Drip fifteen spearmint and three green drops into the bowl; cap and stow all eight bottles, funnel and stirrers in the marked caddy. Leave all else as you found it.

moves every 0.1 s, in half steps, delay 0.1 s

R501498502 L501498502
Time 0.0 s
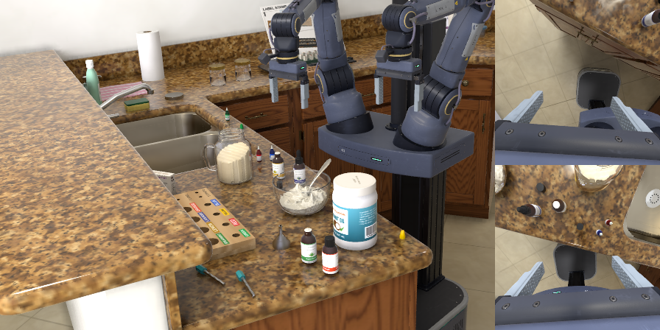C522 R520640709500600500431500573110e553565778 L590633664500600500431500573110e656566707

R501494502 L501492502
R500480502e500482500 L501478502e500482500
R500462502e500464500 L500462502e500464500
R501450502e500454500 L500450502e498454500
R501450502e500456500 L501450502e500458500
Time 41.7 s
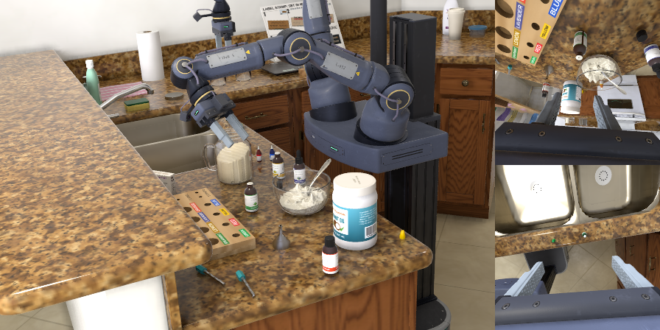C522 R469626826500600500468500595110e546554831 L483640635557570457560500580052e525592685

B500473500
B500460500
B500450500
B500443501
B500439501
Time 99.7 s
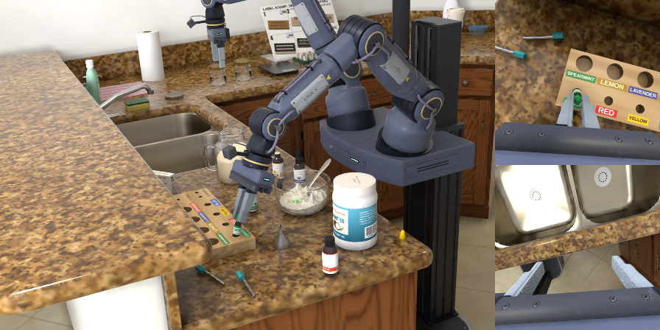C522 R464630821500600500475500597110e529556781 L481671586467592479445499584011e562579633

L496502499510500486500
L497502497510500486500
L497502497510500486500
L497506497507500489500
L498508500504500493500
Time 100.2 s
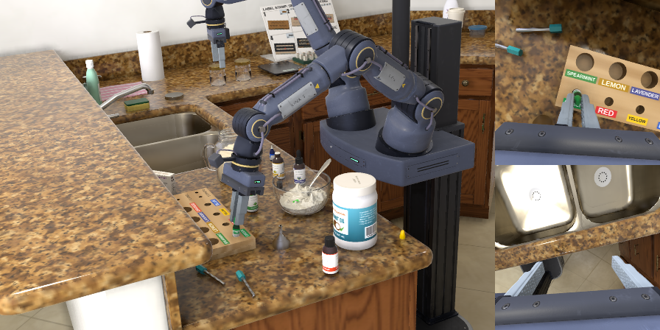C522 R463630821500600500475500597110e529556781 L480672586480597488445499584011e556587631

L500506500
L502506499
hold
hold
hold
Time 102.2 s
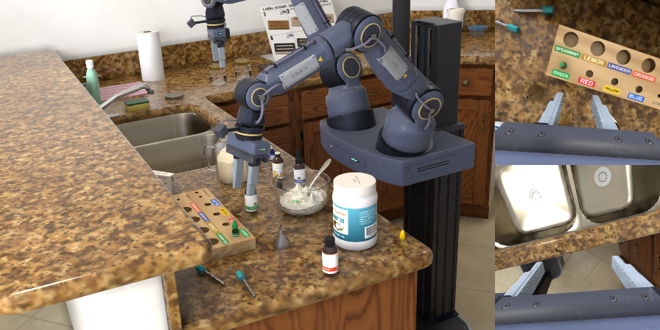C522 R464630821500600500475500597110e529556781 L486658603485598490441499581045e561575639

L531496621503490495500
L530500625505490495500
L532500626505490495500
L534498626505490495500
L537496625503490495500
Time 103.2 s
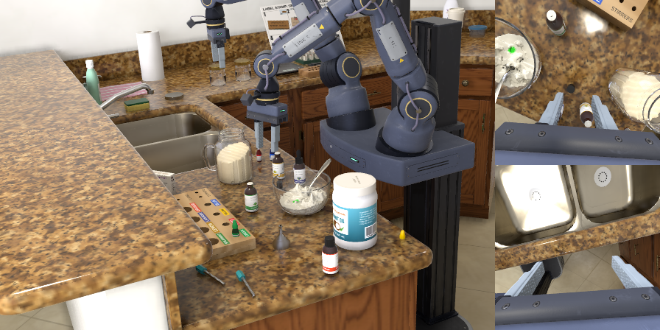C522 R463630821500600500475500597110e529556781 L502657668495600495427500568045e571557664

L535516622505490495500
L532532617505490495500
L528556602505490495500
L525572583505492497500
L517574556505494497500
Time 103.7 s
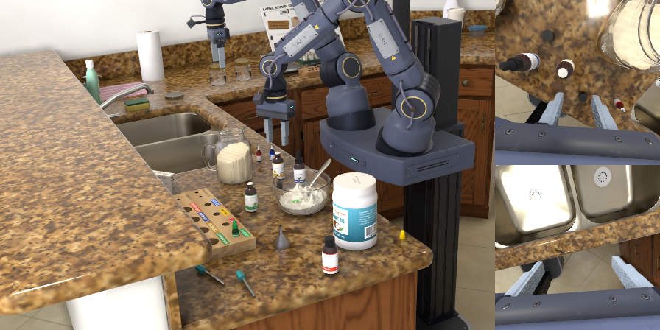C522 R463630821500600500475500597110e529556781 L510666697499600498421501562045e568557677

L512562534
L507536514502498500500
hold
L502500499
hold
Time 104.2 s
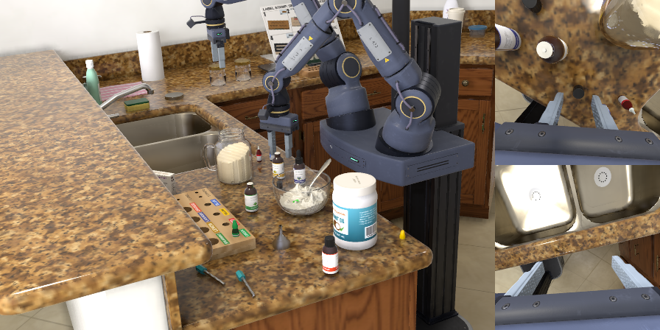C522 R463630821500600500475500597110e529556781 L511677704500600500420500560045e561561684

hold
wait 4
L498514500
L496530501
L498540501
L502538500
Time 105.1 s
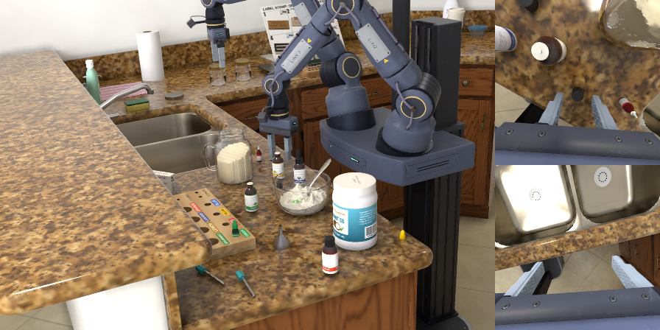C522 R463630821500600500475500597110e529556781 L511680704500600500420500560045e559563685

L504522499
hold
hold
L502498499500500500460
L502498499500500500460
L502500499500500500460
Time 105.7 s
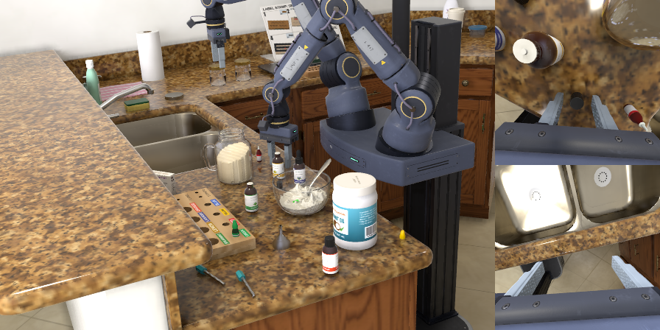C522 R463630821500600500475500597110e529556781 L511686704500600500420500560045e556565686

hold
L502498499500500500467
hold
hold
hold
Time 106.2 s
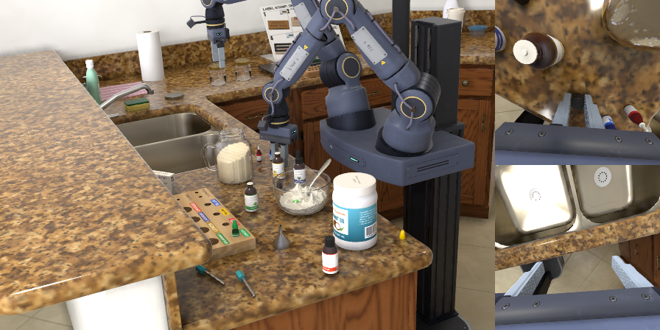C522 R463630821500600500475500597110e529556781 L511686704500600500420500560020e556565686

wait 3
L502454500
L500412498500494500500
L499404487500470500500
L499428471500444500500
L497444456500428500500
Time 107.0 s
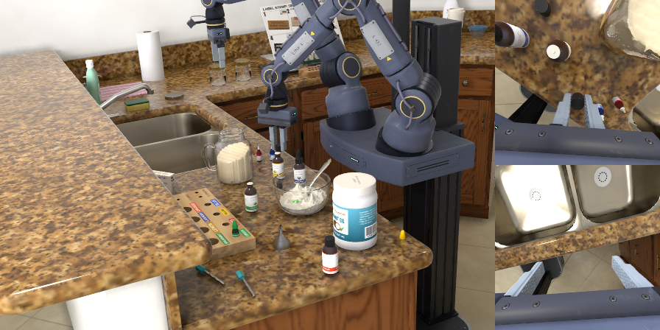C522 R464630821500600500475500597110e529556781 L510670703500600500412500548020e564560683

L497452446500426500500
L498456442500428500500
L497458437500430500500
L498478442500446500500
L500496451500464500500
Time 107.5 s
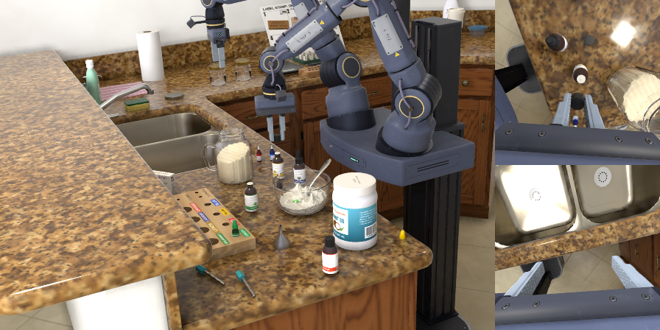C522 R463630821500600500475500597110e529556781 L509659688500600501401500485020e572555681

L501504471500482500500
hold
L502500499498500501500
hold
hold
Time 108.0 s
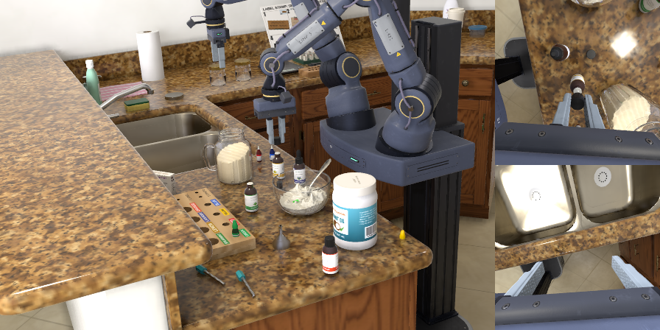C522 R463630821500600500475500597110e529556781 L508659683500600500403500474020e572555680

L505508497520500503500
L505518497539500508500
L504520493548500512500
L501516494544500513500
L501508496527500509500
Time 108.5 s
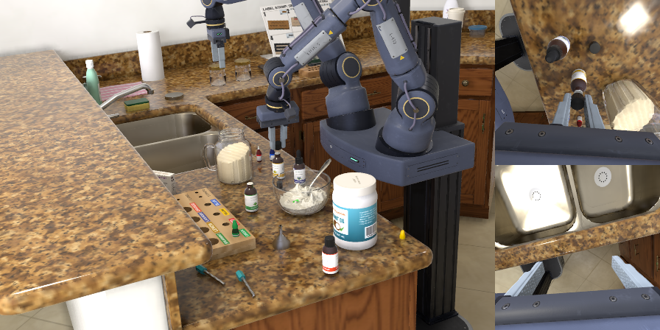C522 R463630821500600500475500597110e529556781 L509663683494597525403501474020e572556669

L502502500512500503500
hold
hold
L502500499
L503504497
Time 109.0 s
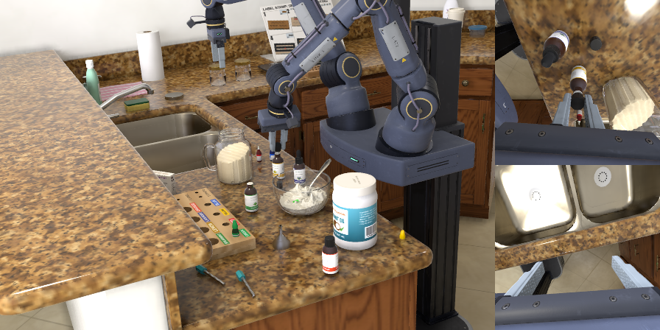C522 R463630821500600500475500597110e529556781 L509664683492594534403501474020e572557662

L503508497
L502510499
L502508500
L501504504
L500500508498500500500
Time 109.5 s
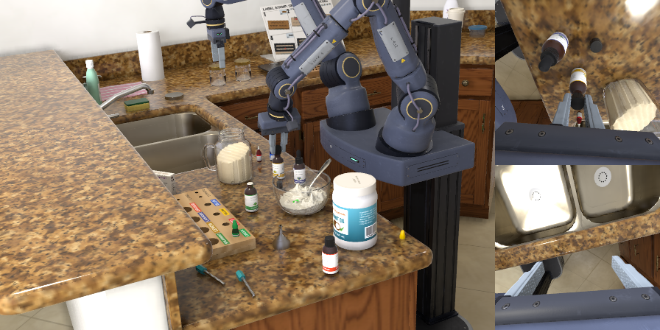C522 R463630821500600500475500597110e529556781 L509666683492594534403501474020e571558662

L500500506484500496500
L501500502471500493500
L500500502463500491500
L500502500463500491500
L502504499469500492500
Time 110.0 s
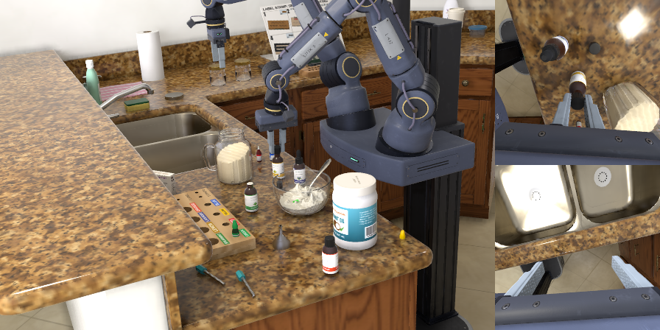C522 R463630821500600500475500597110e529556781 L508666684498599513403501474020e569557672

L503506497479500495500
L503506497488500497500
L502508499
L502510499
L504510499
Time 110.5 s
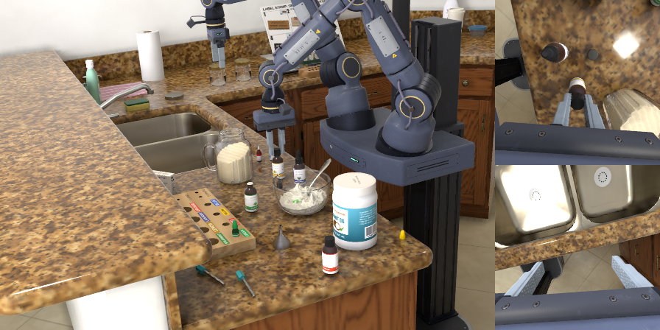C522 R463630821500600500475500597110e529556781 L508668684501600500404501474020e567558682

hold
L502498499
hold
hold
hold
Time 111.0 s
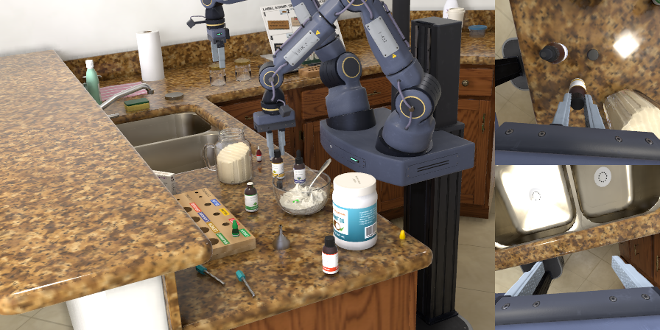C522 R463630821500600500475500597110e529556781 L508669683501600500403501474020e566558682

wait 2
L504500499500504500500
L504502499500536500500
L504508499502572499500
L502510499502592499500
L502510499502594499500
L504510499502596499500
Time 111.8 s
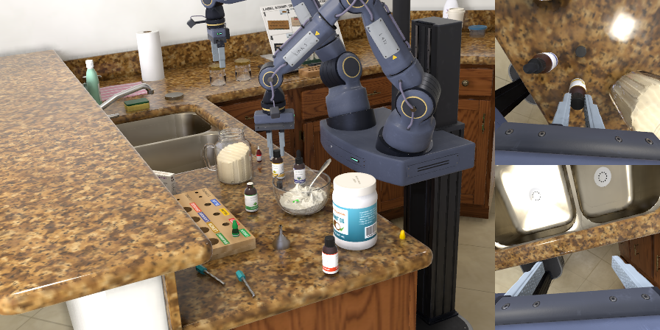C522 R464630821500600500475500597110e529556781 L508669683501600500401501516020e566558677

L504508499502596499500
L504508499502598500500
L504508499502598499500
L504508499502596499500
L504508499500596498500
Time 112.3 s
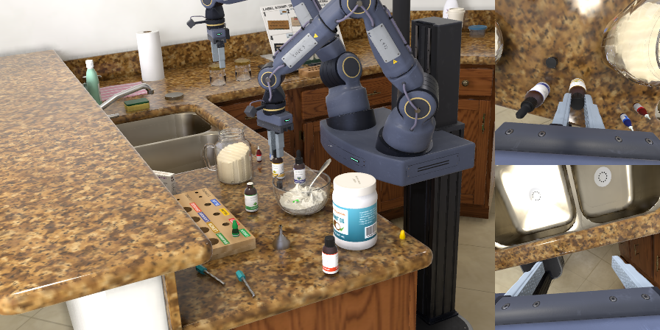C522 R463630821500600500475500597110e529557781 L508669683501600500448501586020e565560668

L504508499500598500500
L504506499502596499500
L504508499502598499500
L504508499502598499500
L504508499500596498500
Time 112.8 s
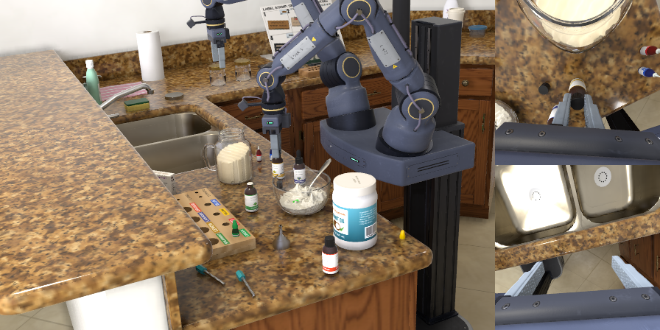C522 R463630821500600500475500597110e529557781 L508669683501600500532500595020e564562660

L504508499500598498500
L504508499502596499500
L504508499502596499500
L504508499502598500500
L504508499502598500500
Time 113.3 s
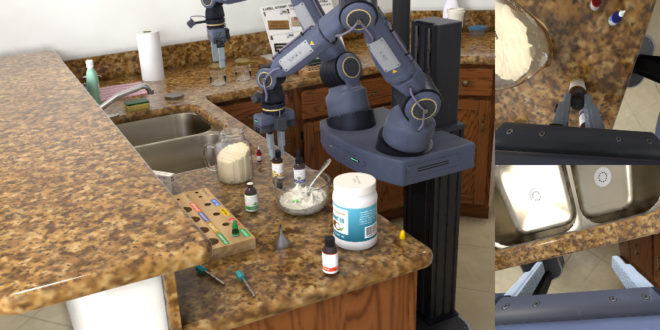C522 R463630821500600500475500597110e529557781 L508669684501600500593499538020e563565653

L504508499502596499500
L502508499500596498500
L504510499500598498500
L504508499502598499500
L504508499502596499500
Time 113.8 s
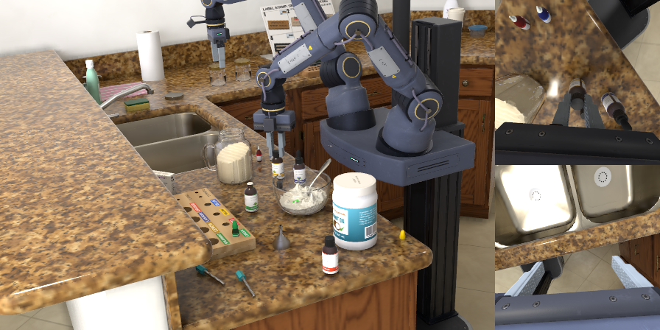C522 R463630821500600500475500597110e529556781 L508669684501600499588499453020e562569646

L504508499502572499500
L504508499500536500500
L504508499500510500500
hold
L502508499500500498517
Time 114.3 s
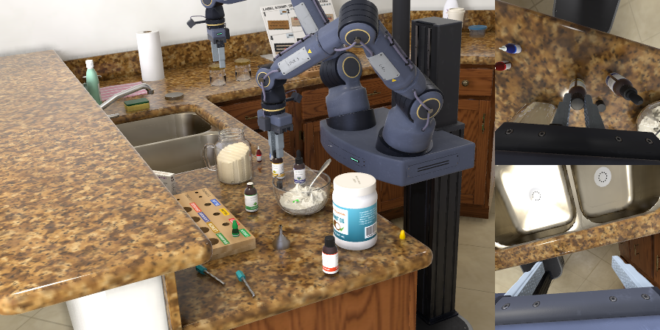C522 R464630821500600500475500597110e529556781 L508670684501600499554499416020e561572642

L502504499
L504500501
L504498501
hold
hold
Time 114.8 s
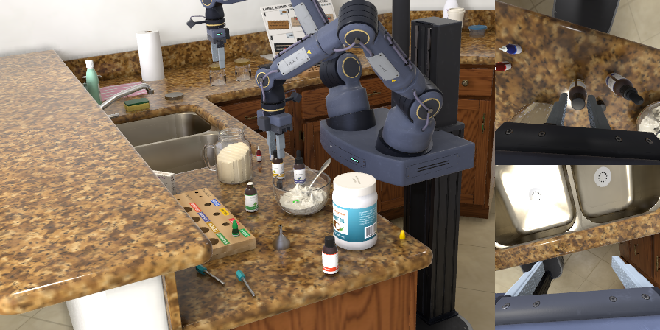C522 R463630821500600500475500597110e529557781 L508670684501600500554499416037e561572642

L502498499
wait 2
L502500499500492500500
L502500499500452500500
L502498499500410500500
L502498500500386500500
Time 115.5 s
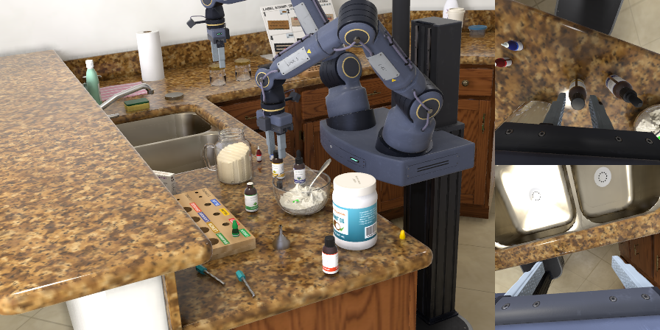C522 R463630821500600500475500597110e529556781 L508670684502600500565499424037e561571643

L502498499500382500500
L502498499498384500500
L504498499498384500500
L502500500498382500500
L502500499500382500500
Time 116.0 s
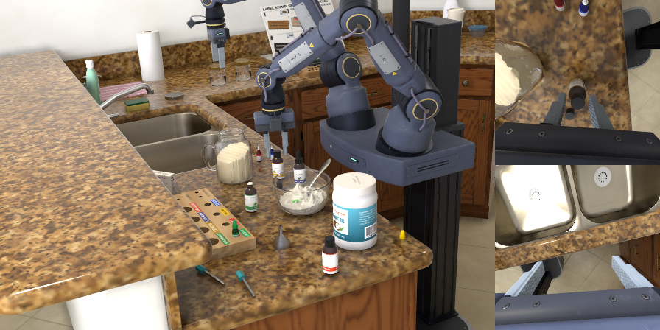C522 R463630821500600500475500597110e529556781 L508669684502600501598498519037e563566651

L500500498500382502500
L502500499498384500500
L504498501498384500500
L502498499500382500500
L502498499500380500500
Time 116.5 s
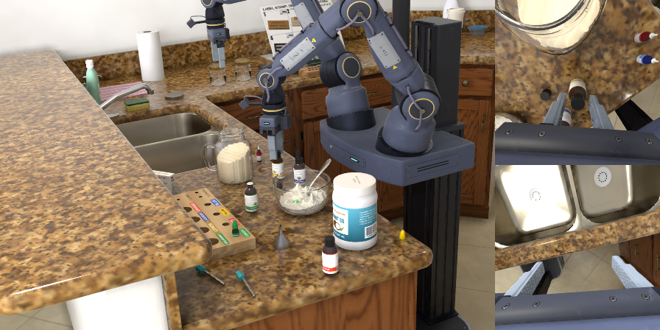C522 R463630821500600500475500597110e529556781 L508669683501600501531499595037e565562660

L502500499500384500500
L504500499498384500500
L504500499499382498500
L504498499500382500500
L502498499500382500500
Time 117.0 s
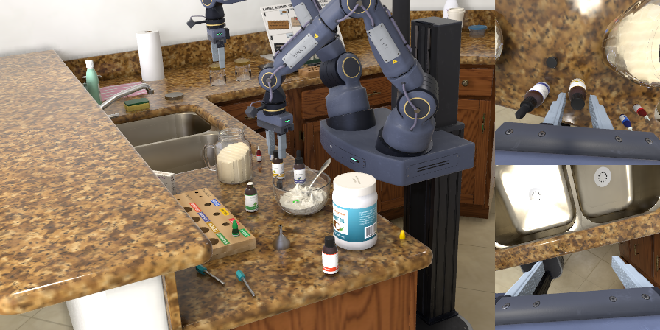C522 R463630821500600500475500597110e529556781 L508670683501600500432500573037e565559671

L502498499500382500500
L502500499500384500500
L502500499498380500500
L502498499498390500500
L502498499500430500500
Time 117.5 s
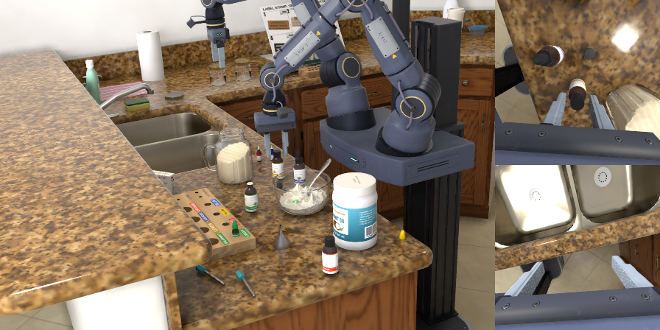C522 R463630821500600500475500597110e529556781 L508670683501600501403501474037e566558682

hold
hold
hold
L502498500500500500463
hold
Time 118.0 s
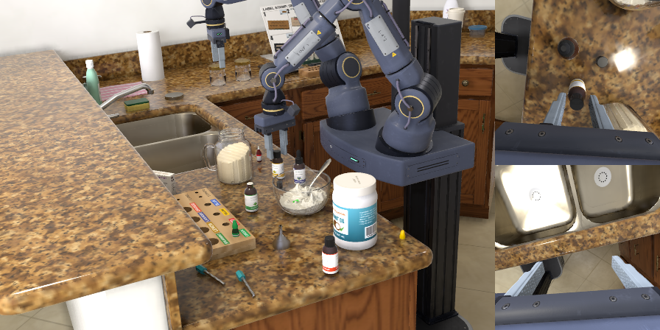C522 R463630821500600500475500597110e529556781 L508669683501600501416501446037e566558686

hold
hold
L502500499
hold
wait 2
L502502499500522500500
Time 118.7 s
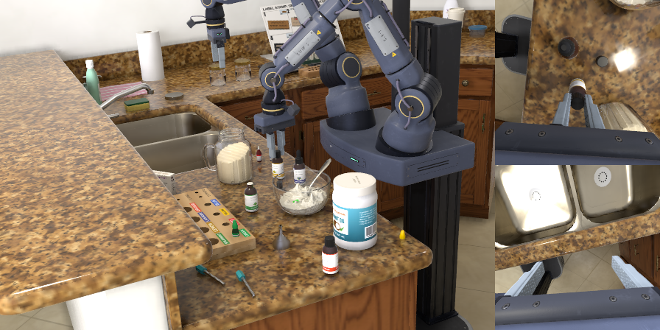C522 R463630821500600500475500597110e529556781 L508669683501600501416501446020e566558686

L502508499500560500500
L502512499502588500500
L502512499502598500500
L502514499502598500500
L504514499500598500500
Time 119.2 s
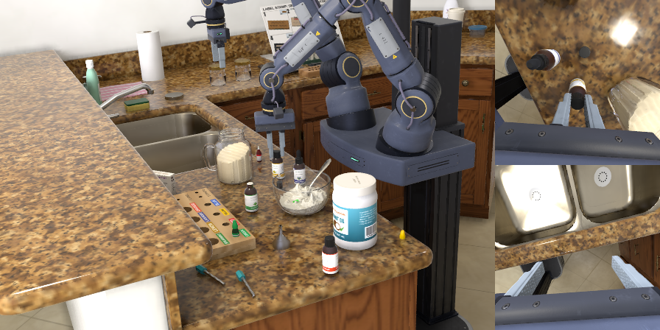C522 R464630821500600500475500597110e529556781 L508669683501600501400501505020e566558680

L504514499500600500500
L505514497502600500500
L503514497502598500500
L502514499500600500500
L504514499500598500500
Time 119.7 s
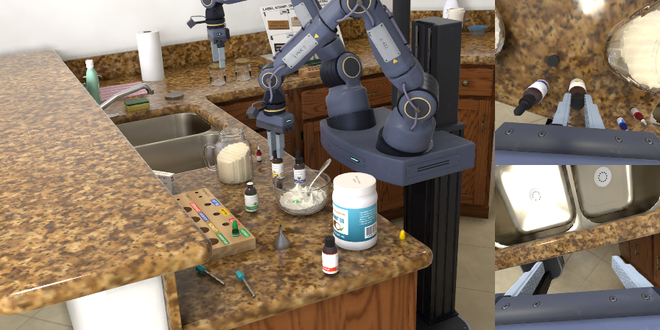C522 R464630821500600500475500597110e529557781 L508670683500600501441500581020e565559670

L505514497500600500500
L503514497502598500500
L503514497500602500500
L504514499500600500500
L504514499500602500500
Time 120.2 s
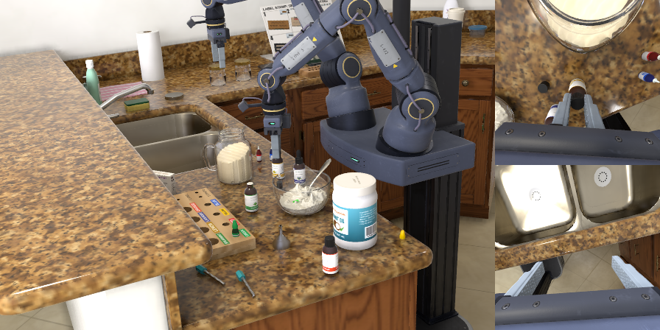C522 R464630821500600500475500597110e529557781 L508670683501600500526500597020e564562661

L503514497500600500500
L503514497500594500500
L503514497500562500500
L503514497500526500500
hold
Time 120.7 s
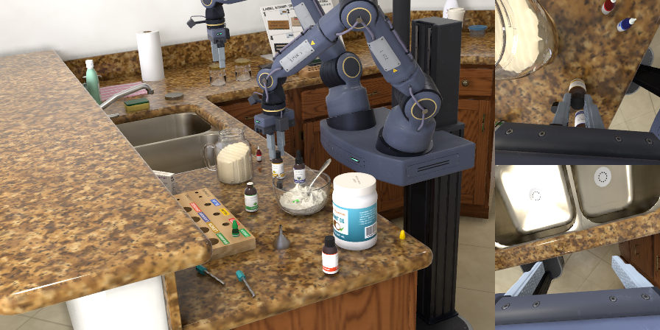C522 R464630821500600500475500597110e529557781 L508670683501600500583499556020e563564655

hold
L505506497500500500517
L505500497
L505498497
hold
hold
